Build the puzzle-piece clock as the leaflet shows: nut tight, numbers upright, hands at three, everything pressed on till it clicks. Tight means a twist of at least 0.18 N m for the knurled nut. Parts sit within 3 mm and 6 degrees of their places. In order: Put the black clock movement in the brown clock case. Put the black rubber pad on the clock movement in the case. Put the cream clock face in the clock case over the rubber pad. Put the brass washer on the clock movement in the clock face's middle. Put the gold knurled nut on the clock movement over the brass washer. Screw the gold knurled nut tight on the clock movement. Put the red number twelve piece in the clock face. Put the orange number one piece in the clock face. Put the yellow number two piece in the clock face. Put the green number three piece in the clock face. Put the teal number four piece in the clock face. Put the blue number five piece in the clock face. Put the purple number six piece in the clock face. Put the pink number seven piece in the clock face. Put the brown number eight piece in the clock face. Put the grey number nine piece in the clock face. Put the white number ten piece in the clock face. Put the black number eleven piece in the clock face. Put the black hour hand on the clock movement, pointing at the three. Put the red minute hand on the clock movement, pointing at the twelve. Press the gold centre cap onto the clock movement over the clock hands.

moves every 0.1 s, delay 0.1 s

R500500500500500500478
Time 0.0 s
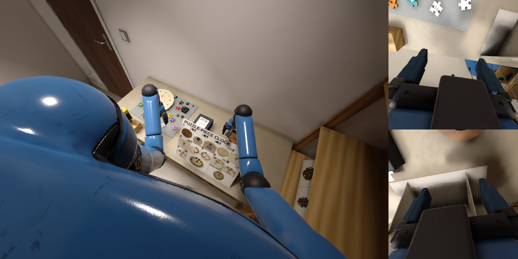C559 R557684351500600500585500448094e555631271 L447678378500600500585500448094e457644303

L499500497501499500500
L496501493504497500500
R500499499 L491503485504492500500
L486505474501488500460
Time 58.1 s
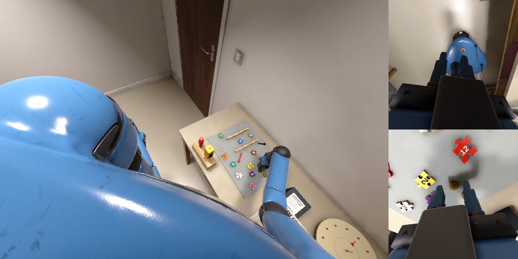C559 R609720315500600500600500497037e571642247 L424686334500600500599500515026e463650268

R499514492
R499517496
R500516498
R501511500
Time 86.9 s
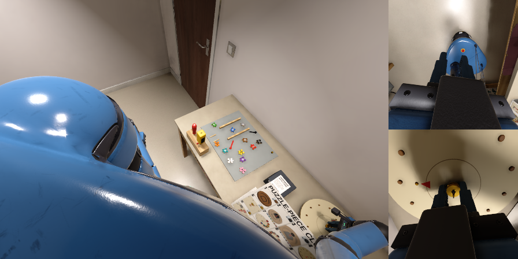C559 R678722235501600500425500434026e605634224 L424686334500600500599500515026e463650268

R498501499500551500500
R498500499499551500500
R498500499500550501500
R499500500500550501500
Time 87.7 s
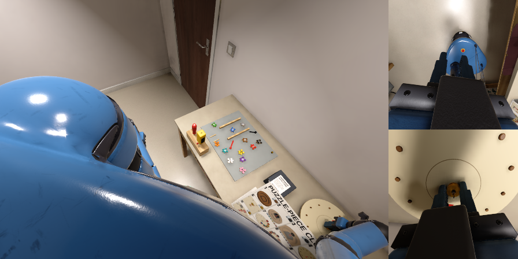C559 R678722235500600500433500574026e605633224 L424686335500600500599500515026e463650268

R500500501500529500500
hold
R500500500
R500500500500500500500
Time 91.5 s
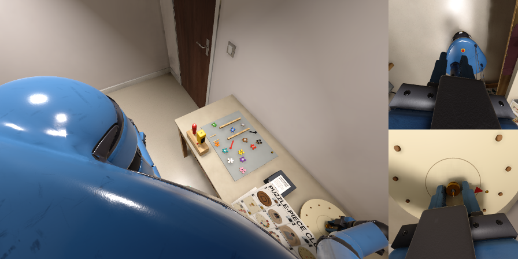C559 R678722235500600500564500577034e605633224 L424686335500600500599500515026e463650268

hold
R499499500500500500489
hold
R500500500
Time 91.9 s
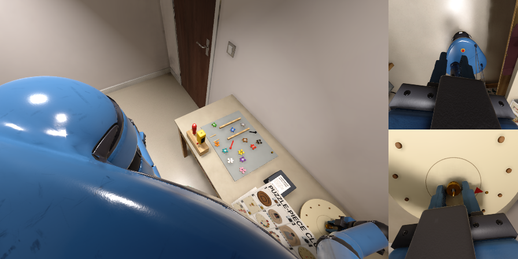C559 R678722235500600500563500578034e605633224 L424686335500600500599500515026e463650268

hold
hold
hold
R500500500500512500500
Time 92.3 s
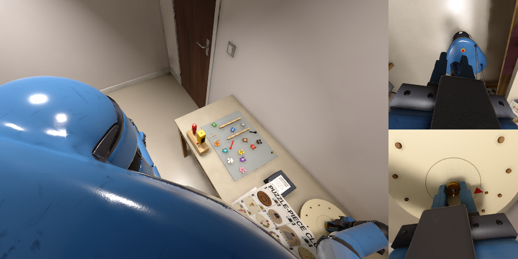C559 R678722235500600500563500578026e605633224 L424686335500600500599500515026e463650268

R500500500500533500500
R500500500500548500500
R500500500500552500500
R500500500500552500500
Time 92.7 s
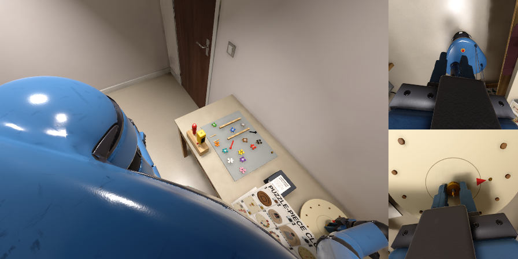C559 R678722235500600500594500534026e605633224 L424686335500600500599500515026e463650268

R500500501500552500500
R501500501500552500500
R501500501500552500500
R501500501500552500500
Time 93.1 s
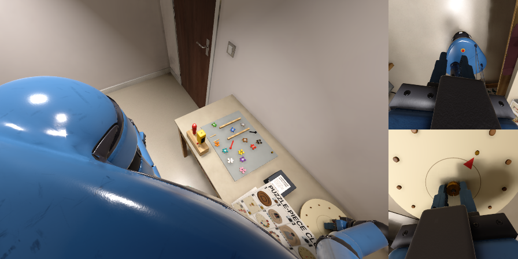C559 R678722235500600500590500456026e605633224 L424686335500600500599500515026e463650268

R501500501500552500500
R502501500500552500500
R502501500500552499500
R502501500500552499500
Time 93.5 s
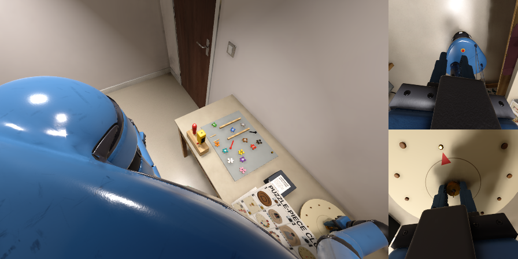C559 R678722235500600500532500405026e606633224 L424686335500600500599500515026e463650268

R501501500500552500500
R501501500500552500500
R501501500500552499500
R501501500500552499500
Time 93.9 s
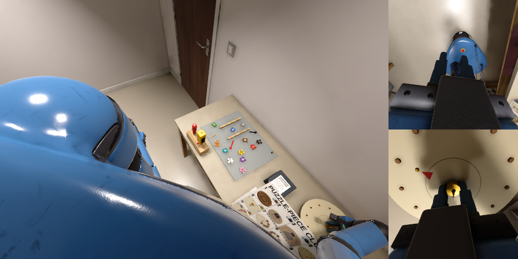C559 R678722235500600500454500411026e606633224 L424686335500600500599500515026e463650268

R501501500500552500500
R501501499500553500500
R501501499500552500500
R500501499500552500500
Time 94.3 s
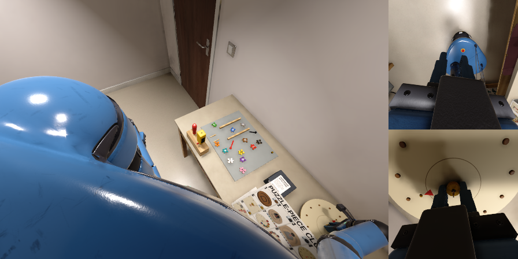C559 R678722235500600500404500472026e606633224 L424686335500600500599500515026e463650268

R500501499500552500500
R500501499500552500500
R500501499500552500500
R500501499500553500500
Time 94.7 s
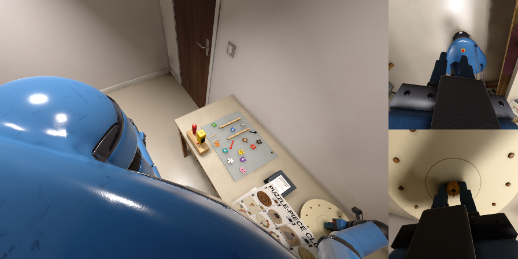C559 R678722235500600500413500549026e606633224 L424686335500600500599500515026e463650268

R500501499500552500500
R499501499500540500500
R499501500499519500500
hold
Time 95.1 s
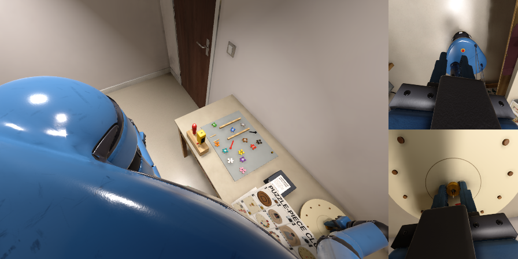C559 R678722235500600500461500592026e605633224 L424686335500600500599500515026e463650268

hold
R499501499500500500515
R499501499500500501508
hold
hold
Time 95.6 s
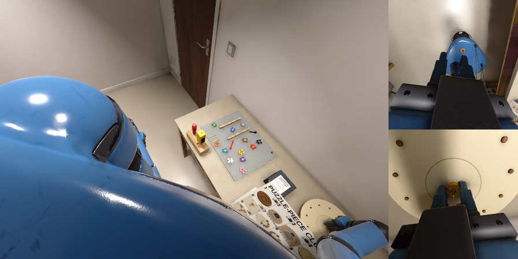C559 R678723235500600500463500593034e606633224 L424686335500600500599500515026e463650268

hold
hold
R500499501500496499500
R500499501500477499500
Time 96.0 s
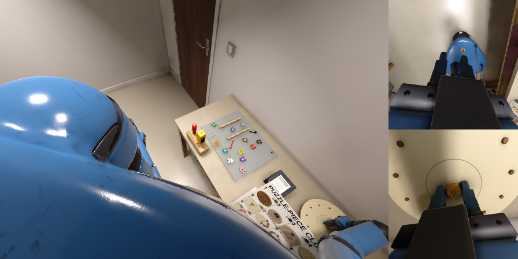C559 R678723235499600500463500593034e606633224 L424686335500600500599500515026e463650268

R499499501500458500500
R499499500500450501500
R500500500500448500500
R500500500500448500500
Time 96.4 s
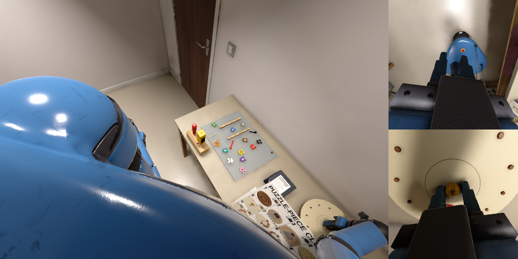C559 R678723235500600500420500560034e605633224 L424686335500600500599500515026e463650268

R499500500500448500500
R500500499500448500500
R500500499500448500500
R500499500500448500500
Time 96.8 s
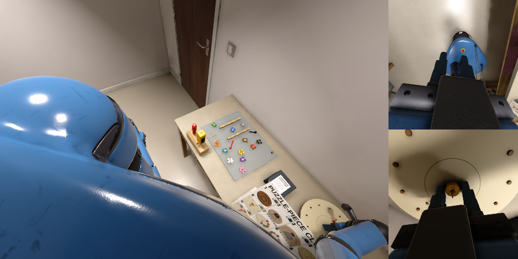C559 R678723235500600500401500485034e605633224 L424686335500600500599500515026e463650268

R500499500500448500500
R500499500500448500500
R500500500500448500500
R500500500500448500500
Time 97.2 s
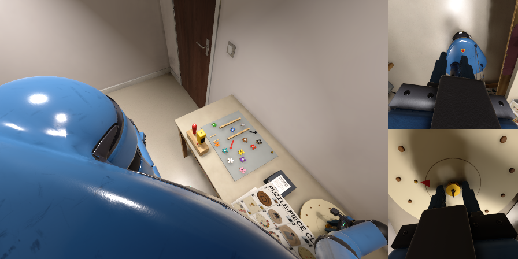C559 R678722235501600500442500418034e604634224 L424686335500600500599500515026e463650268

R500500500500448500500
R500500500500448500500
R500500500500448500500
R500499500499448500500
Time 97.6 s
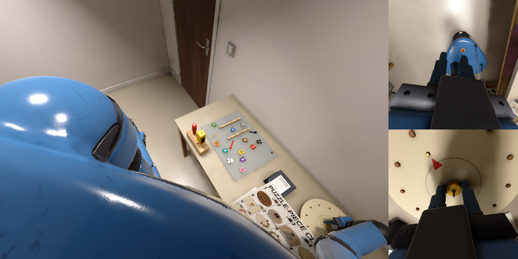C559 R678723235501600500519500402034e604634224 L424686335500600500599500515026e463650268

R500500500499448500500
R500500500500448500500
R500500500500449500500
R500500499500449500500
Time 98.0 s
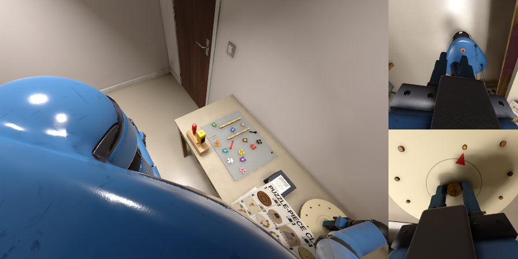C559 R678723235500600500584500445034e605633224 L424686335500600500599500515026e463650268

R500500500500448500500
R500499500500448500500
R500499500500448500500
R500500500500448500500
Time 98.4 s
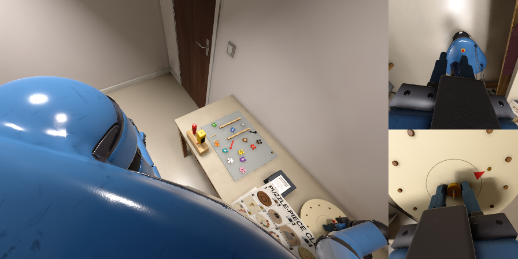C559 R678723235500600500598500522034e605633224 L424686335500600500599500515026e463650268

R500500500500452500500
R500500500500470500500
hold
hold
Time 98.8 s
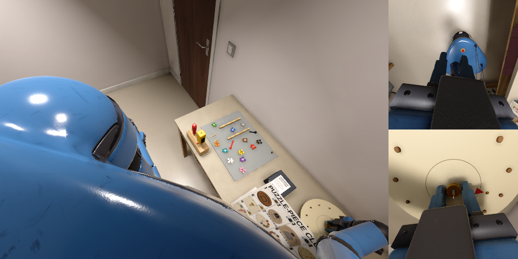C559 R678723235500600500564500577034e605633224 L424686335500600500599500515026e463650268

hold
R500500500500500500488
hold
hold
hold
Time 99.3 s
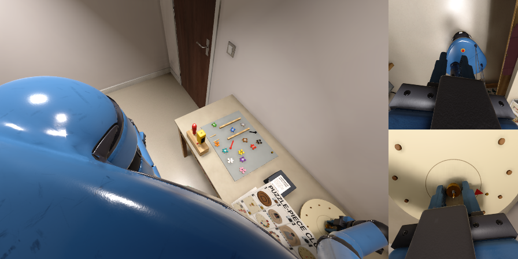C559 R678723235500600500563500577030e605633224 L424686335500600500599500515026e463650268

hold
hold
R500499500500512500500
R500499500500533500500
R500499500500547500500
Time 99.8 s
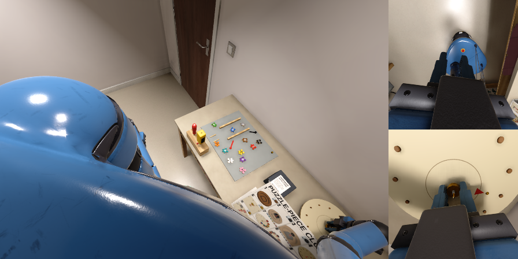C559 R678723235500600500569500572026e605633224 L424686335500600500599500515026e463650268

R500499500500552500500
R500499500500552500500
R500499500500552500500
R500499500500552500500
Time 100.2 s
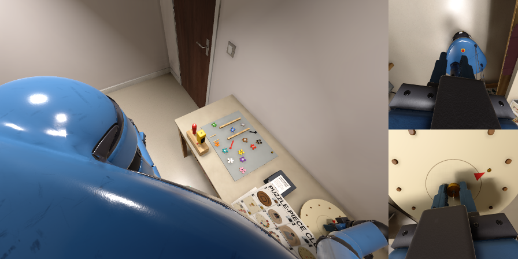C559 R678723235500600500600500505026e605633224 L424686335500600500599500515026e462650268

R499499500500552500500
R499499500500552500500
R499499500500552500500
R499499500500552500500
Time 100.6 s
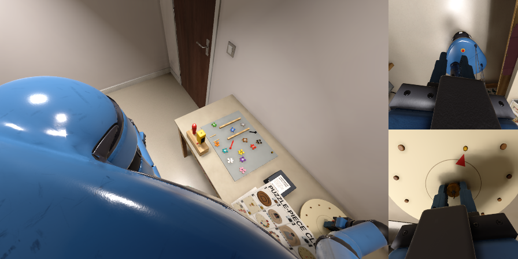C559 R678723235500600500573500432026e605633224 L424686335500600500599500515026e462650268

R499499500500553500500
R500499501500552500500
R500499501500552500500
R500499501500552500500
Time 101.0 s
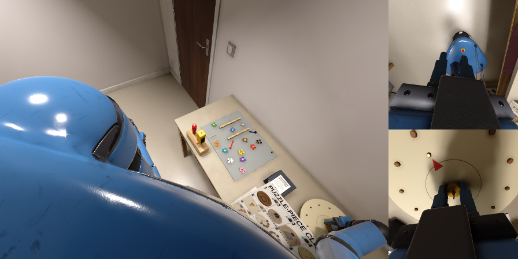C559 R678723235500600500502500400026e605633224 L424686335500600500599500515026e462650268

R500499500500552500500
R500499500500552500500
R500499500500552500500
R500499500500552500500
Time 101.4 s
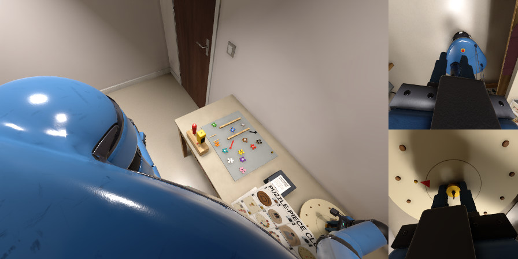C559 R678723235500600499429500429026e605633224 L424686335500600500599500515026e462650268

R500499500500553500500
R500499500500552500500
R500499500500552500500
R500500500500552500500
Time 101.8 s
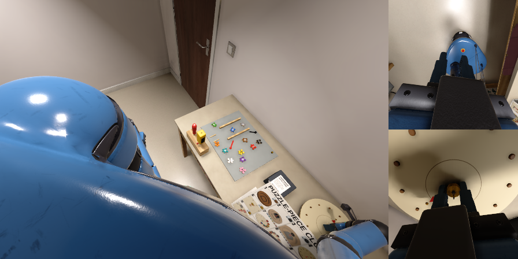C559 R678723235500600500400500502026e605633224 L424686335500600500599500515026e463650268

R500500500500552500500
R500500501500552500500
R501500501500552500500
R501500501500540500500
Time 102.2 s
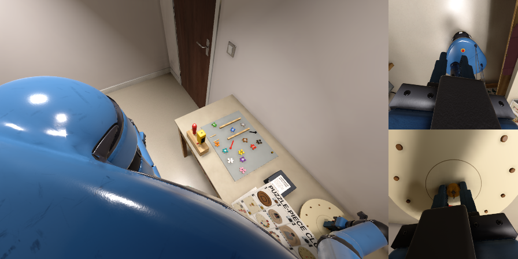C559 R678723235499600500432500573026e606633224 L424686335500600500599500515026e463650268

R501500500500519499500
hold
hold
R500499500500500500514
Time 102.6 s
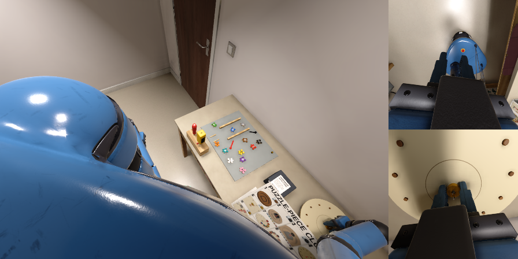C559 R678723235500600500462500593026e605633224 L424686335500600500599500515026e463650268

R501499500500500500508
hold
hold
R499500500
hold
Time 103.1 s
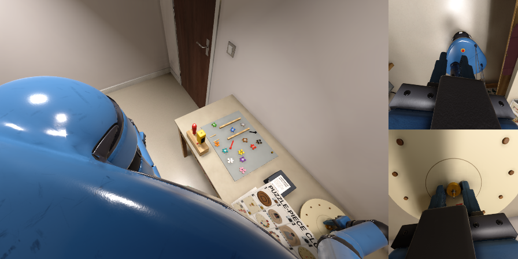C559 R678723235500600500463500593034e606633224 L424686335500600500599500515026e463650268

R499500500500496500500
R500500500500478500500
R500500500500458500500
R500499500500450500500
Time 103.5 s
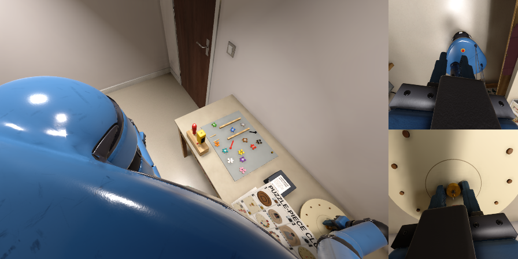C559 R678723236500600500442500581034e606633224 L424686335500600500599500515026e463650268

R499499500500448500500
R499500500500448500500
R499500499500448500500
R500499499500448500500
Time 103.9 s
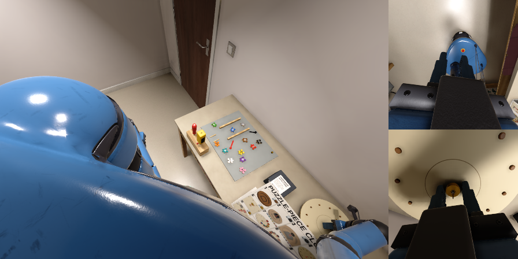C559 R678723235500600500401500515034e605633224 L424686335500600500599500515026e463650268

R500500500500448500500
R500500500500448500500
R500499500500448500500
R500499500500448500500
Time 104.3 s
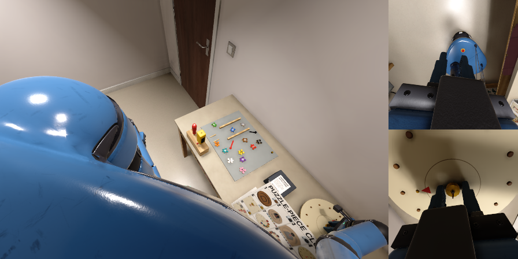C559 R678723235500600500421500439034e605633224 L424686335500600500599500515026e463650268

R500500500500448500500
R500500500500448500500
R500500500500448500500
R500500500500448500500
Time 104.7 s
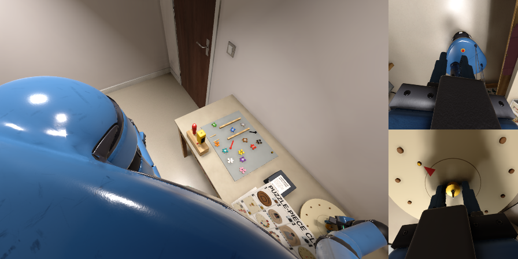C559 R678723235500600500489500401034e605633224 L424686335500600500599500515026e463650268

R500500500500448500500
R500500500500449500500
R500499500500448500500
R500499500500448500500
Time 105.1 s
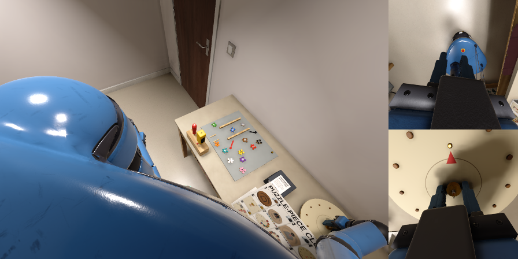C559 R678723236500600500563500422034e605633224 L424686335500600500599500515026e463650268

R500500500500448500500
R500500500500448500500
R500500500500448499500
R500500500500448499500
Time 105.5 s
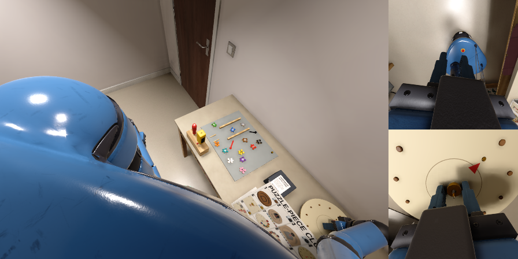C559 R678723236500600501600500492034e605633224 L424686335500600500599500515026e463650268

R500500500500448500500
R500500500500448500500
R500500500500452500500
R500499499500470500500
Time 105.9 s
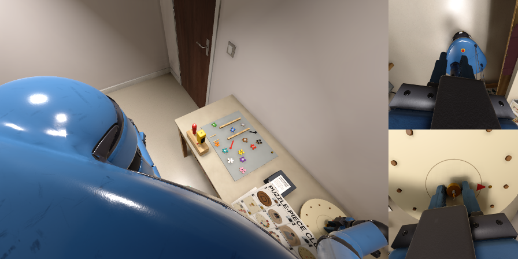C559 R678723236500600501576500565034e605633224 L424686335500600500599500515026e463650268

hold
R500500500
hold
hold
R500500500500500500488
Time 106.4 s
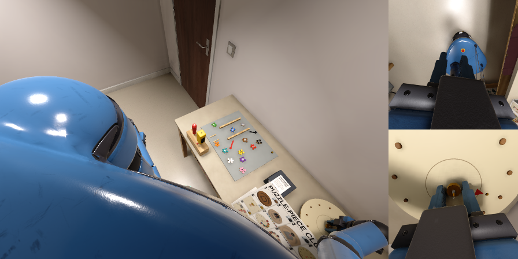C559 R678723236500600501564500577034e606633224 L424686335500600500599500515026e463650268

hold
hold
hold
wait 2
R500499500500504500500
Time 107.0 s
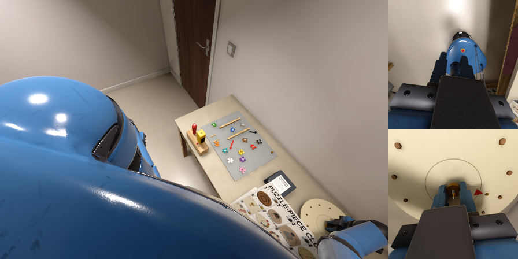C559 R678723236500600501563500577026e606633224 L424686335500600500599500515026e463650268

R499499500500522500500
R499499500500542500500
R499499500500550500500
R499499500500551500500
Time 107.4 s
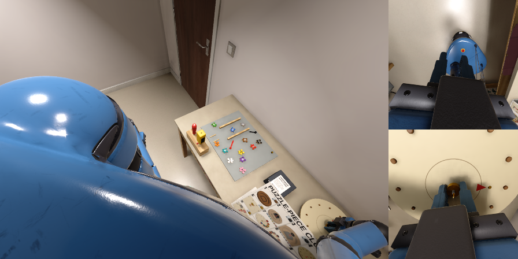C559 R678723236500600501586500552026e605633224 L424686335500600500599500515026e462650268

R499499500500552500500
R499499500500552500500
R500499500500552500500
R500499500500552500500
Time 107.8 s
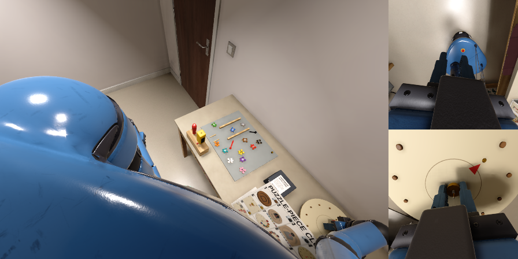C559 R678723236500600500597500475026e605633224 L424686335500600500599500515026e462650268

R500499500500552500500
R500499500500552500500
R500499500500552500500
R500499500500552500500
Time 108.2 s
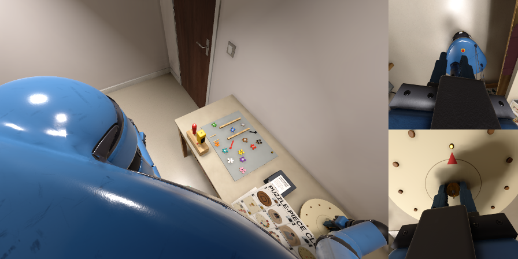C559 R678723236501600500550500413026e605633224 L424686335500600500599500515026e462650268

R500499500500552500500
R500499500500552500500
R500499500500552500500
R500499500500552500500
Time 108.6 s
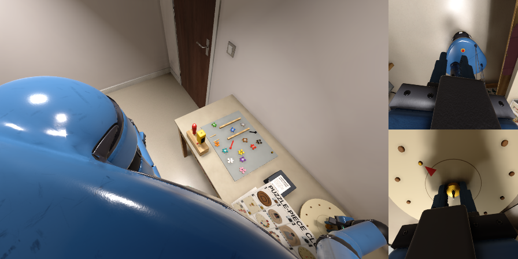C559 R678723236500600500472500404026e605633224 L424686335500600500599500515026e462650268

R500499500500552500500
R500499500500552500500
R500499500500552500500
R500499500500552500500
